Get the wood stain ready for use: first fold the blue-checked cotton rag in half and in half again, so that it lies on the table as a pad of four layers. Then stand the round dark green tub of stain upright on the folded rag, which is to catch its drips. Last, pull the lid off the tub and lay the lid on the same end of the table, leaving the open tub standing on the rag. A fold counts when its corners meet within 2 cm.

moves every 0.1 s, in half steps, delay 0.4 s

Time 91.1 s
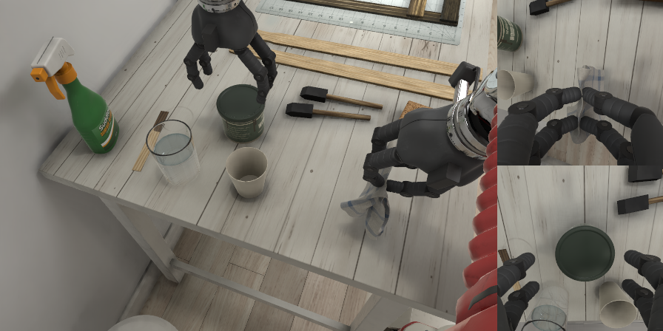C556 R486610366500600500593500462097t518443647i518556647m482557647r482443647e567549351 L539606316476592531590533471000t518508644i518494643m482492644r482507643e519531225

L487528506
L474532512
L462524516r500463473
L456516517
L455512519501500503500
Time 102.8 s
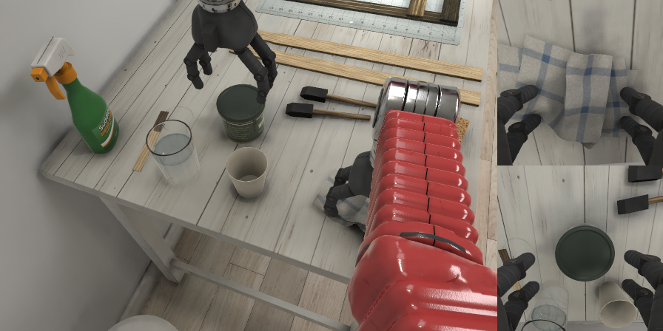C556 R486610366500600500593500462097t518443647i518556647m482557647r482443647e567549351 L538637315500600500588500453094t518553647i518444647m482444646r482557647e521551239

L496500502t500508499i500496500m500495500r500506500
L496500502t500501500i500501501m500497500r500503500
L495500504t500501501i500499501m500493500r500505500
L495500504t500499501i500500501m500496500
L495500504t500503500i500496500m500492499r500505499
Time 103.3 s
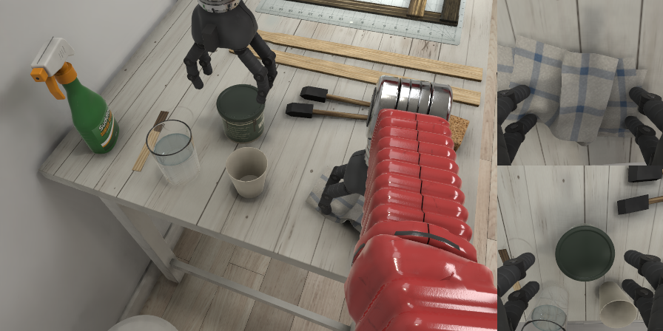C556 R486610366500600500593500462097t518443647i518556647m482557647r482443647e567549351 L537637316500600500588500453110t519563646i518437646m482440647r482563647e521552240

L494500501t500502500i500498500m500496500r500502500
L494500501t500505500i500494500m500493500r500504500
L493500503t499503500i500497500m500497500r500501500
L495498504t499505500i500494500m500495500r500503500
L496498502t499506500i500493500m500494500r500505500
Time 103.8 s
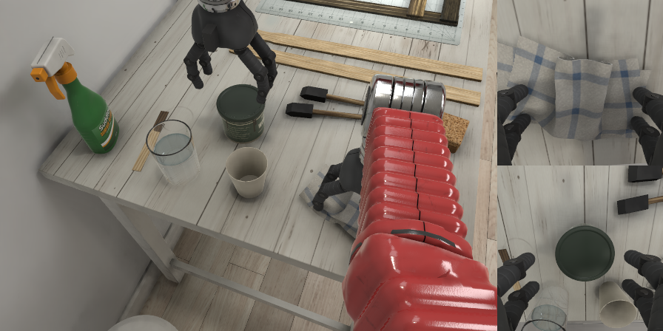C556 R486610366500600500593500462097t518443647i518556647m482557647r482443647e567549351 L536637317500600500588500453116t519566646i518434646m482432646r482570646e521552240

Lt500506500i500493499m500494499
Lm500499500
Li500499500m500502500
Lt500499501i500502501m500503501r500499501
Lt500498501i500503501m500503501
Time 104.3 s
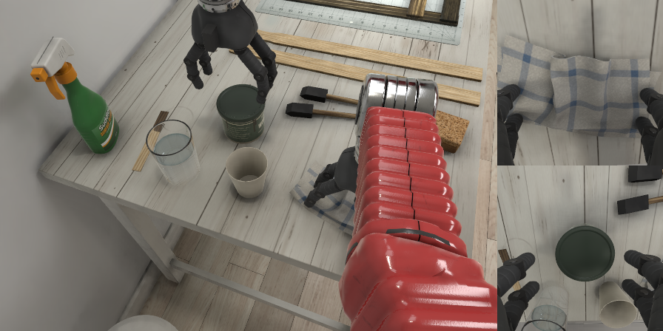C556 R486610366500600500593500462097t518443647i518556647m482557647r482443647e567549351 L534637317500600500588500453126t518575646i518424646m482422646r482576646e522553240

Lr500498501
Lt501497500i500502500m500503500r500497500
Li500502500r500497500
L500490500t500495500i500504500m500504500r500495500
L502476501t500493500i500507500m500506500r500492500
L502462508500504500500t500490500i500509500m500509500r500490500
L502458515500508500500t500490500i500510500m500506500r500490500
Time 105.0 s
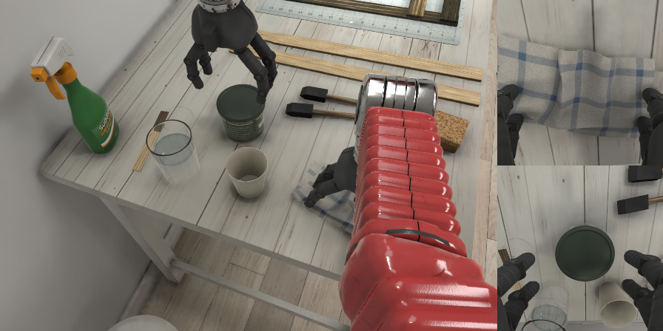C556 R486610366500600500593500462097t518443647i518556647m482557647r482443647e567549351 L534637317500600500588500453126t518575646i518426646m482427647r482575646e522553240

L503460521500510500500t500496500i500505500m500505500r500495500
L504460524500510500500i500504500m500504500r500496500
L503470518500508500500t500501500r500498500
Lt500498500i500501500
L502494501t500494501i500510501m500510501r500490501
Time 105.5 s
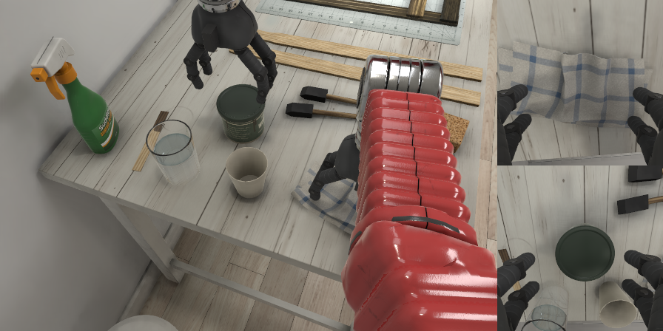C556 R486610366500600500593500462097t518443647i518556647m482557647r482443647e567549351 L534630320500600500586500449108t519562647i518438647m482436647r482562647e523549242

Lt500480501i500531500m500531500r500469500
Lt499500500i500501500m500501500r500499500
L508504505503500499500t500503499i500494499m500495499r500506499
L518514513509502496500t500505499i500487499m500488499r500513499
L527524522514502492500e498516499
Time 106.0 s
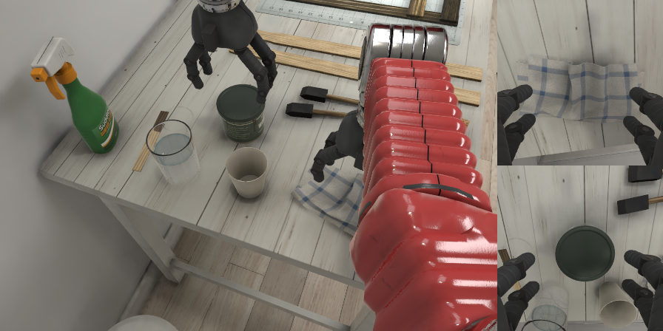C556 R486610366500600500593500462097t518443647i518556647m482557647r482443647e567549351 L534625323500600500584500446098t519559647i518445647m482444647r482555647e524548243

L531528526516502489500
L529528525514502490500
L522526518511502493500
L514522511508500495500
L507520504
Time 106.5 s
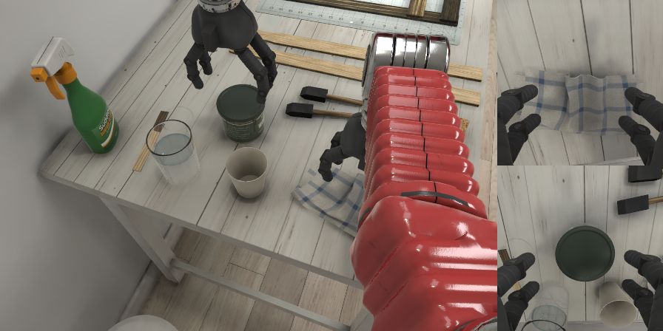C556 R486610366500600500593500462097t518443647i518556647m482557647r482443647e567549351 L538629327504600507583500445094t518555647i518445647m482446647r482555647e524551244

L502514501
hold
Lt500502500i500497500m500496500r500502500
L501502498r500503500
L500502496i500498500m500496500
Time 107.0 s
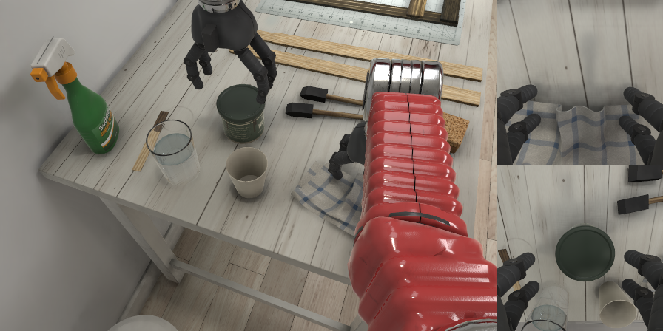C556 R486610366500600500593500462097t518443647i518556647m482557647r482443647e567549351 L542636331510599514583500444094t518555647i518445647m482446647r482555647e524557244

L499502494t500504500i500497500m500494500r500505500
Lt500503500m500496500
L496502495t500505500i500495500m500492500r500507500
Lt500501500i500498500m500496500r500504500
L499502494t500504500i500496500m500493500r500507500
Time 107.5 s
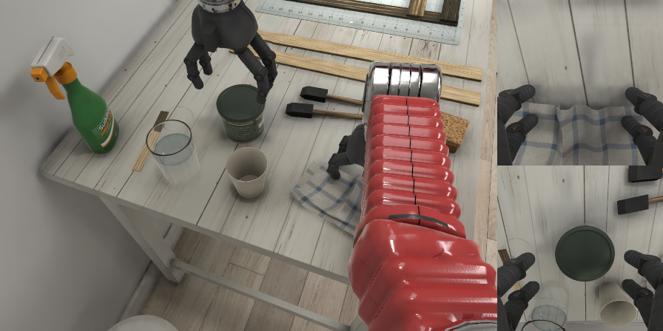C556 R486610366500600500593500462097t518443647i518556647m482557647r482443647e567549351 L542636330509599514583500444099t518557647i518443647m482442647r482558647e524557244

L499500494t500502500i500498500m500497500r500505500
Lt500505500i500495500m500494499r500508499
L496500495t500502500i500497500m500497499r500504499
Lt500505500i500495500m500494499r500507499
L498500496t500502500i500498500m500496500r500504500
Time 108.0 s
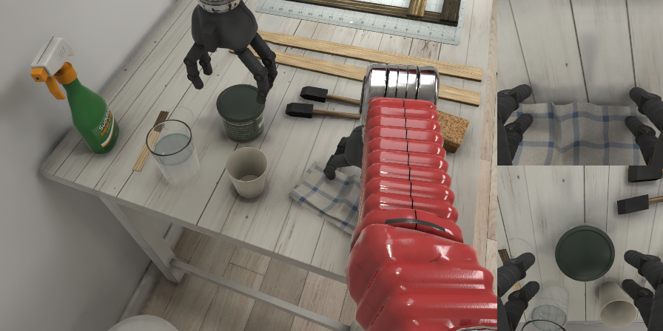C556 R486610366500600500593500462097t518443647i518556647m482557647r482443647e567549351 L542636330510599514583500444110t518563647i518437647m482434647r482565647e523557243

L498498496t500505500i500495500m500494500r500507500
Lt500505500i500495500m500493500r500507500
Lm500494499r500506499
L501490498i500498500m500497499
L501476498
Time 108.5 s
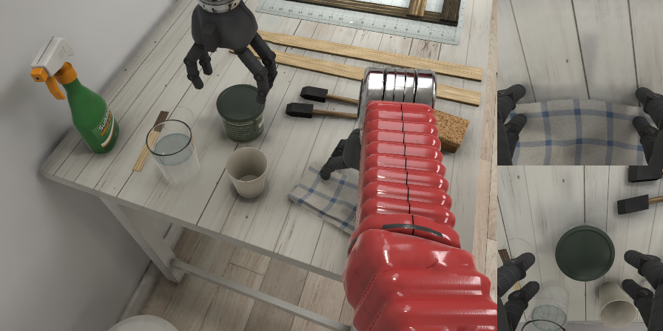C556 R486610366500600500593500462097t518443647i518556647m482557647r482443647e567549351 L541636329510599514583500444121t518569647i518432647m482429646r482572646e523557242

L499466494499500502500t500495500i500503500m500505501r500494501
L492464486495500504500t500492500i500507500m500510501r500490501
L484468476489500507500t500489500i500510500m500513501r500487501
L481470469486500510500t500491500i500510500m500512500r500488500
L481474469486500510500t500493500i500510500m500511500r500489500
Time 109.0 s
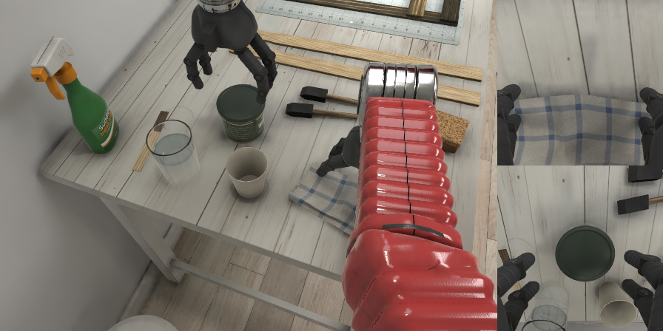C556 R486610366500600500593500462097t518443647i518556647m482557647r482443647e567549351 L540633328509599514583500444126t518572647i518428647m482424646r482576646e522554241

L483476470487500509500t500495500i500503500m500504500r500496500
L489482479489500507500t500496500i500504500m500504500r500496500
L495490490t500502501i500506501m500507501r500493501
Lt500490502i500526500m500527500r500473500
Lt500502499i500500499m500501499r500499499
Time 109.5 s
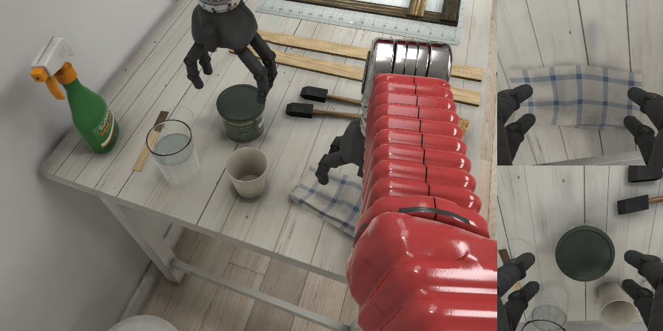C556 R486610366500600500593500462097t518443647i518556647m482557647r482443647e567549351 L535626321501600503583500444100t518558647i518442647m482441647r482559647e522547240

Lt500500498i500497499m500496499r500504499
L502500501i500494499m500495499r500505499
L502504501500502500500t500497499i500504499m500505499r500495499
L502508501t500493500i500509500m500510500r500490500
L502510501t500490500i500511500m500511500r500489500
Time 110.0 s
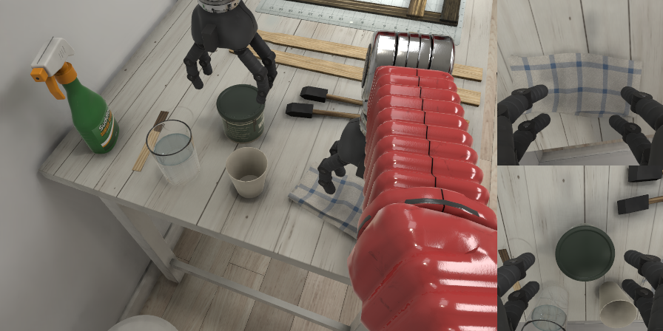C556 R486610366500600500593500462097t518443647i518556647m482557647r482443647e567549351 L534625319500600500583500444090t518556647i518450647m482451647r482549647e522546240

L502512501t500489500i500511500m500512500r500489500
L503510499t500490500i500512500m500512500r500488500
L503510499500502500500t500492500i500512500m500512500r500488500
L502510501t500492500i500511500m500505500r500494500
L502510501t500491500i500505500m500505500r500495500
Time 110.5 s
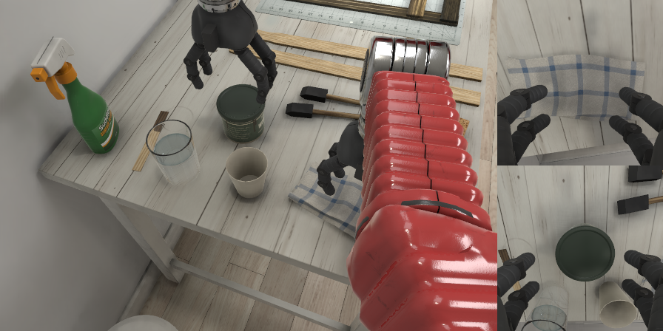C556 R486610366500600500593500462097t518443647i518556647m482557647r482443647e567549351 L534628320500600500582500443070t518546646i518460647m482461646r482539647e523548241

L502510501t500490500i500504500m500504500r500496500
L502508501t500499500m500502500r500498500
L502508501500502500500t500492498i500516496m500515496r500485496
L502512501t500499500i500501500m500501500r500499500
L501516498t500496501
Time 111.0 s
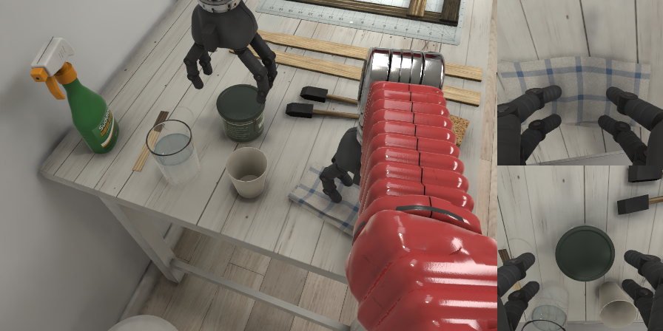C556 R486610367500600500593500462097t518443647i518556647m482557647r482443647e567549351 L534631320500600500582500443044t518532646i518472647m482472647r482528647e523550242

L501518498t500498501
L500518500
L502512501
L503504499
Lt500498500i500501500m500501500r500499500
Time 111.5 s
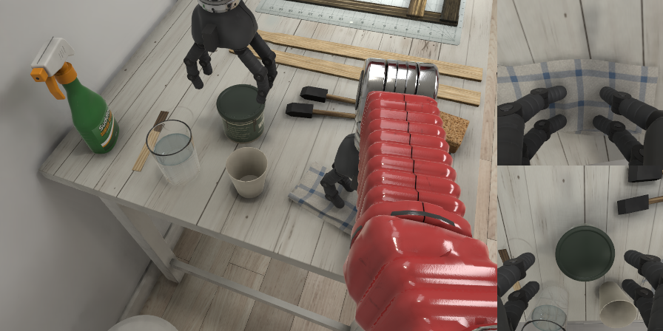C556 R486610367500600500593500462097t518443647i518556647m482557647r482443647e567549351 L534635320500600500581500442036t518527647i518475647m482475646r482525646e523553243

Lt500495499i500507499m500507499r500493499
L501502498500500500500t500483494i500524491m500524491r500476491
Lt500473488i500538481m500538481r500462481
Lt500477490i500532484m500531484r500468484
Lt500491497i500512496m500514495r500486495
Lt500493499i500509498m500511497r500489497
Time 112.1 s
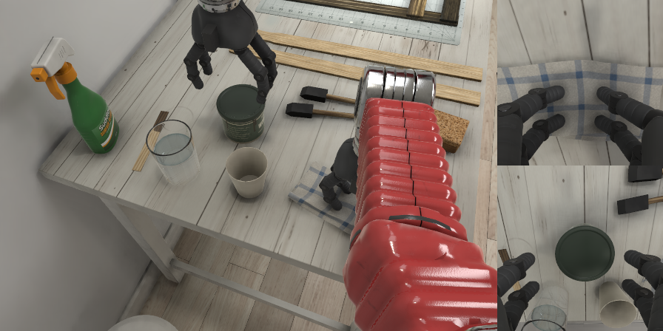C556 R486610366500600500593500462097t518443647i518556647m482557647r482443647e567549351 L534637320500600500581500442028t518523646i518478646m482478646r482522646e523554243

Lt500499501i500500502m500502501r500498501
Lt500502502i500498503m500499502r500501502
Lt500495499i500507498m500508498r500491498
Lt500487494i500519490m500520490r500480490
Lt500481491i500526485m500527485r500473485
Lt500475485i500533477m500535476r500465476
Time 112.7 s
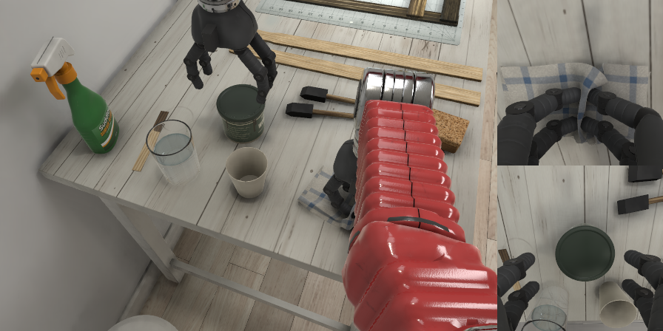C556 R486610366500600500593500462097t518443647i518556647m482557647r482443647e567549351 L534637320500600500582500442000t518510644i518495643m482492643r482507643e523554243

Lt500473484i500535475m500536474r500464474
Li500536474m500537474r500463474
hold
Lt500473483r500463473
Lm500537473
Li500536473
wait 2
Lt500475485i500533477m500534477r500466476
Lt500486494i500518491m500520490r500480490
Lt500501501i500497501m500499501r500501501
Lt500506502i500489503m500491503r500509503
Lt500507502i500487503m500489503r500510503
Lt500508503i500487504r500510503
Lt500506502i500491503m500492502r500508502
Li500493502r500507502
Lt500506501i500492501m500494501r500508501
Lm500495501
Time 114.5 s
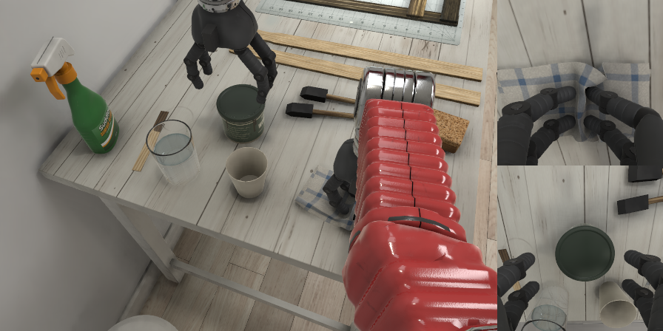C556 R486610366500600500593500462097t518443647i518556647m482557647r482443647e567549351 L534637320500600500582500442016t518516646i518484646m482485646r482515646e523554243

Lt500506500i500492500m500494500r500508500
Lm500495500
L503502499t500505500i500494500m500494500r500507500
L503498499t500504500
L500494500t500505499i500494500m500494500r500506500
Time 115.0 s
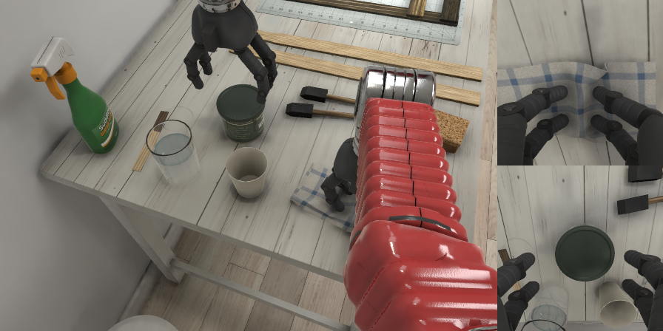C556 R486610366500600500593500462097t518443647i518556647m482557647r482443647e567549351 L534637320500600500581500442029t518522647i518477647m482478647r482522647e523553243

L499490502i500496500
L496488502t500501500i500499500m500498500r500501500
L495490504t500494499i500508498m500508498r500492498
L495494504t500483495i500524492m500525492r500475492
Lt500499500i500501500m500501500r500498500
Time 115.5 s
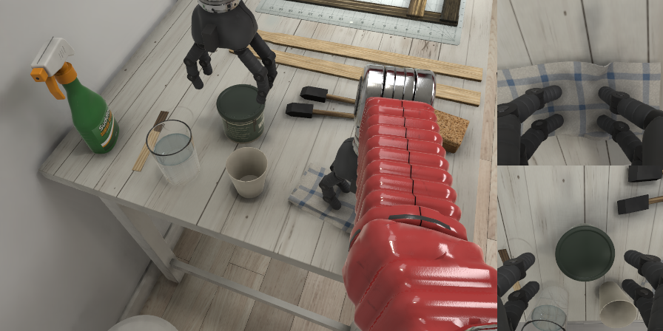C556 R486610366500600500593500462097t518443647i518556647m482557647r482443647e567549351 L534636320500600500582500442042t518528646i518470647m482472647r482530647e523553243

Li500495502m500494502
hold
hold
L502496501500494500500t500503501i500496501m500496501r500504501
L502496501500488500500t500503500i500497500m500497500
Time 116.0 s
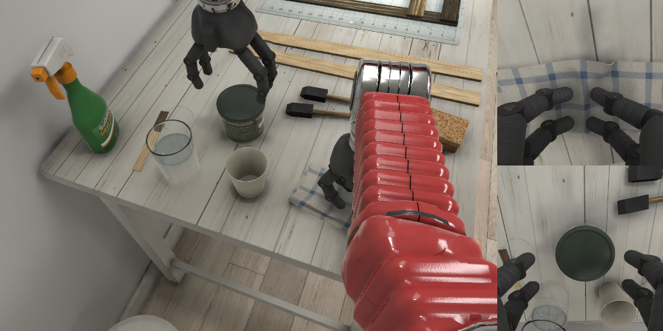C556 R486610366500600500593500462097t518443647i518556647m482557647r482443647e567549351 L533635321500600500582500442029t518523645i518478645m482479645r482521645e523553243

Lm500497500r500503500
L501496498
hold
hold
hold
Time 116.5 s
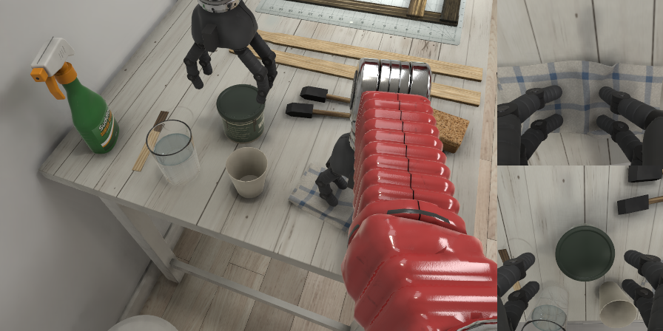C556 R486610367500600500593500462097t518443647i518556647m482557647r482443647e567549351 L533635321500600500584500447041t518529646i518472647m482472647r482528647e523553243

L503502502i500501500m500501500r500499500
L506506506t500494499i500510498m500510498r500490498
L506508506t500499500i500501500m500501500r500499500
L502508501t500495500i500507499m500507499r500493499
L501506498t500501501i500496501m500497501r500503501
L501502498i500497501
Lt500503501i500495501m500496501r500504501
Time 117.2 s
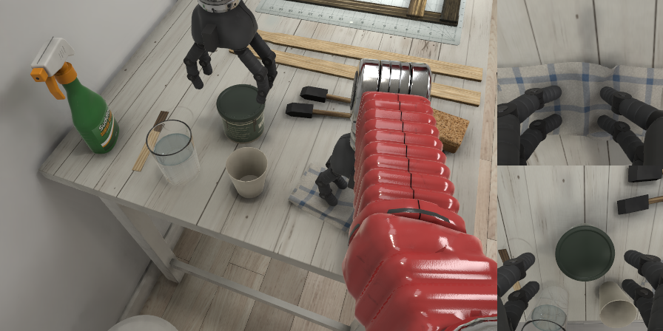C556 R486610367500600500593500462097t518443647i518556647m482557647r482443647e567549351 L534636322500600500584500446034t518526646i518476646m482475646r482525646e524554244

Lt500500501i500500501m500499501r500500501
Lt500494498i500508498m500508498r500492498
Lt500487496i500518495m500518495r500482495
Lt500484495i500523492m500523492r500477492
Lt500491498i500512496m500513496r500488496
Lt500498500i500503500m500503500r500497500
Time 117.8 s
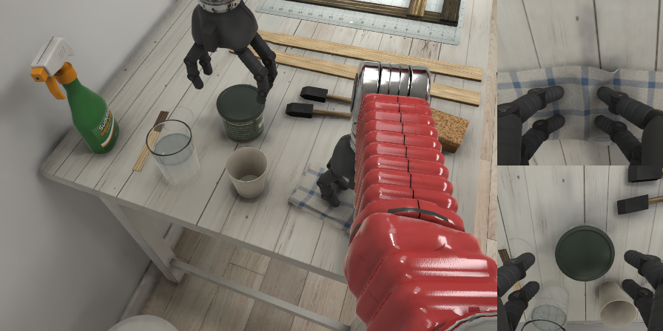C556 R486610366500600500593500462097t518443647i518556647m482557647r482443647e567549351 L534637322500600500584500446032t518524646i518476646m482476646r482524646e524554244

Lt500502502i500497503m500500502r500500502
Lt500505503i500492504m500495503r500505503
Lt500508503i500488504m500490503r500510503
Lt500509503i500488504m500489503r500511503
Lt500509502i500491502m500490502r500510502
Lt500507502i500494502m500493502r500508502
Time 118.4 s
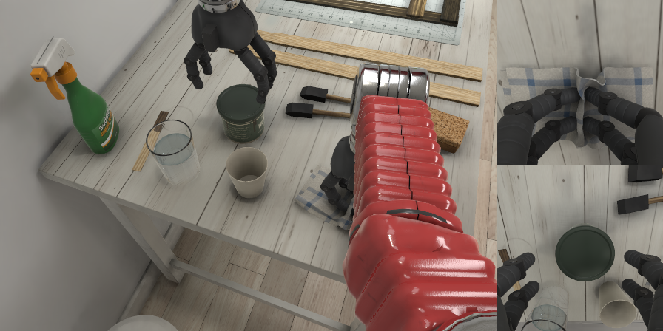C556 R486610366500600500593500462097t518443647i518556647m482557647r482443647e567549351 L534637322500600500584500446004t518512643i518492643m482490643r482510643e524554244

Lt500498500i500503500m500503500r500497500
Lt500489497i500514496m500515496r500485496
Lt500480492i500527488m500527488r500473488
Lt500479490i500529485m500529485r500471485
Lt500490497i500514495m500515494r500485494
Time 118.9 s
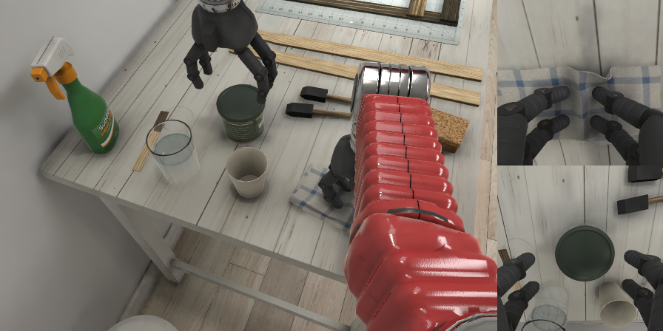C556 R486610366500600500593500462097t518443647i518556647m482557647r482443647e567549351 L534637322500600500584500446025t518521646i518480646m482480646r482521646e524554244

Lt500494499i500508498m500509497r500490497
Lt500495499i500506498m500508498r500492498
Lt500493497i500509496m500510496r500490496
Lt500490496i500513494m500514494r500486494
Lt500487494i500517491m500518491r500482491
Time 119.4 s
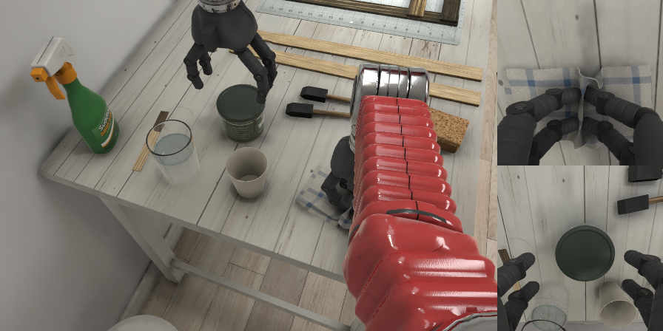C556 R486610366500600500593500462097t518443647i518556647m482557647r482443647e567549351 L534637322500600500584500446000t518509644i518494643m482492643r482508643e524554244

Lt500478488i500530481m500531481r500469481
Lt500473483i500536474m500537473r500463473
Lt500473483m500537473
Lt500472482i500536473m500537473r500463473
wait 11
L500480500506500509500
L499460502511500516500
L495446504516500524500e497444486
L492442505518498528500e501434487
L485446505518498528500
L480452506518500528500
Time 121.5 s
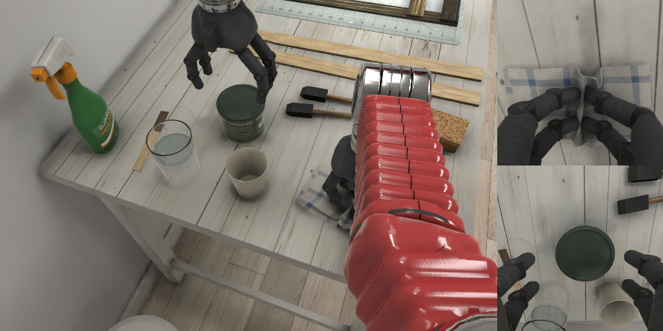C556 R486610367500600500593500462097t518443647i518556647m482557647r482443647e567549351 L533635322496600503584505446000t518508644i518494643m482493643r482507643e523550243

L477464507518500528500r500463473
L473468509519500531500
L470474510519500531500
L470476510518500528500i500537473
L471480508517500525500
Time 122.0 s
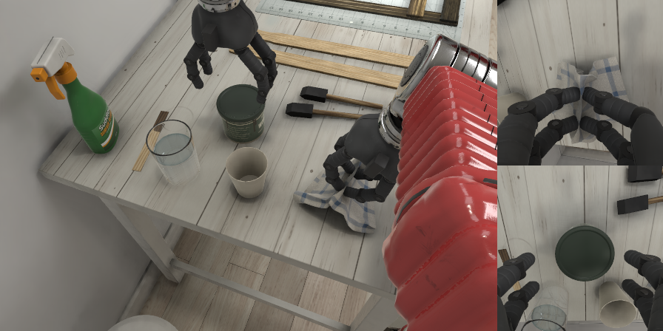C556 R486610366500600500593500462097t518443647i518556647m482557647r482443647e567549351 L529622324472594518580534450000t518508644i518494643m482493643r482507643e524536240

L474482507514500523500
L483488504508500514500m500538472
L496494502504500505500
hold
hold
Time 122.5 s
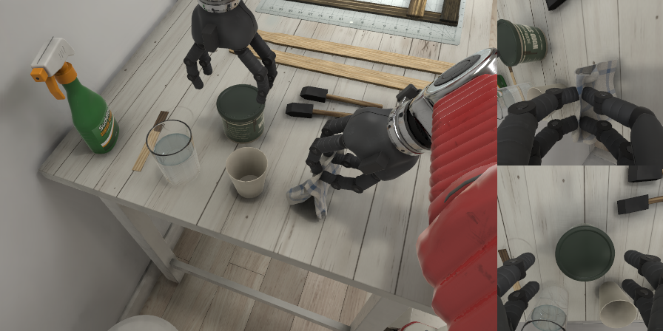C556 R486610366500600500593500462097t518443647i518556647m482557647r482443647e567549351 L520616327449580532568560458000t518508644i518494643m482493644r482507643e525532239

hold
hold
hold
hold
hold
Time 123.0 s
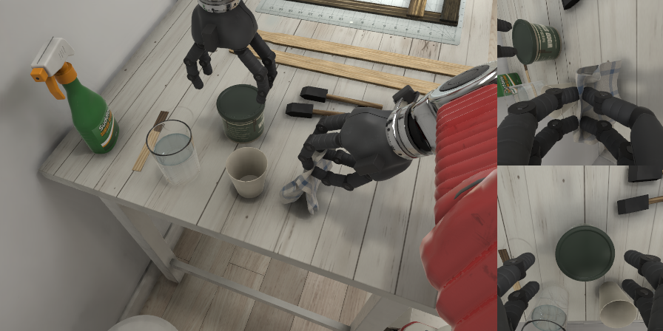C556 R486610366500600500593500462097t518443647i518556647m482557647r482443647e567549351 L518615328446577534565564460000t518508644i518494643m482493644r482507643e525531239

hold
hold
hold
hold
hold
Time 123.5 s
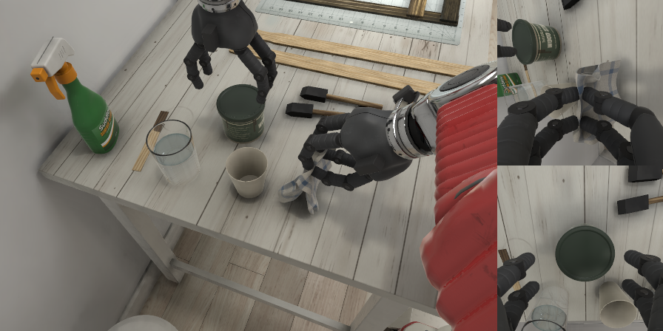C556 R486610367500600500593500462097t518443647i518556647m482557647r482443647e567549351 L518615328446577534565564460000t518508644i518494643m482493644r482507643e525531239

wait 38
L500492500486500503500
L502488501471498508500
L502486504466496509500
L503486502466496509500
L502486501466498509500
L502486504466498509500
L502486504466496509500e535518546
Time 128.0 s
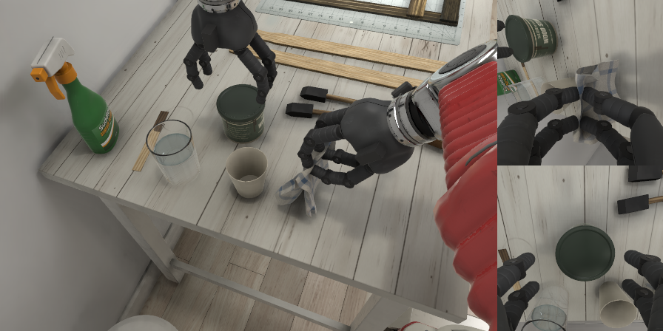C556 R486610367500600500593500462097t518443647i518556647m482557647r482443647e567549351 L518613328442579521563559450000t518508644i518494643m482493644r482507643e530530246

L503488502470496507500e524530537
L503492499481498504500e512526522
Le505508508
hold
hold
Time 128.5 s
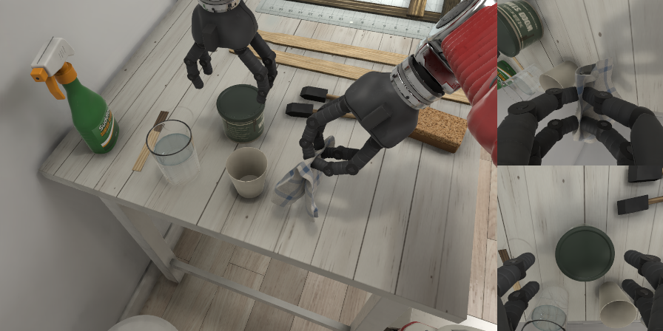C556 R486610366500600500593500462097t518443647i518556647m482557647r482443647e567549351 L518611328437577495561546435000t519508644i518494643m482493644r482507643e539533257

L503500499
hold
hold
L502498501
hold
